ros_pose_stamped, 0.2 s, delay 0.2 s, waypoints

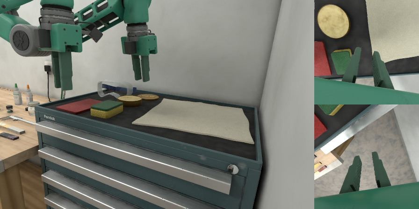R 345 115 1069, 0 0 -100, 95 -31 0, 26. L 421 354 1070, 6 17 -98, 95 -30 0, 26. Base. Camera 724 -198 1170, -39 88 -27, 91 42 5
right_pose: {position: {x: 0.3452, y: 0.1146, z: 1.0695}, orientation: {x: 0.808, y: 0.589, z: 0.001, w: 0.001}}
right_gripper: {position: 0.0256}
left_pose: {position: {x: 0.4209, y: 0.3542, z: 1.0705}, orientation: {x: -0.804, y: -0.588, z: -0.072, w: 0.051}}
left_gripper: {position: 0.0264}
base: {forward: 0.0000, left: 0.0000, turn_left: 0.000}

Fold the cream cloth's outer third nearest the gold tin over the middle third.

right_pose: {position: {x: 0.3470, y: 0.1149, z: 1.0700}, orientation: {x: 0.808, y: 0.589, z: 0.001, w: 0.001}}
left_pose: {position: {x: 0.4227, y: 0.3547, z: 1.0714}, orientation: {x: -0.804, y: -0.589, z: -0.072, w: 0.050}}
left_gripper: {position: 0.0274}
base: {forward: 0.1120, left: 0.0189, turn_left: 0.256}
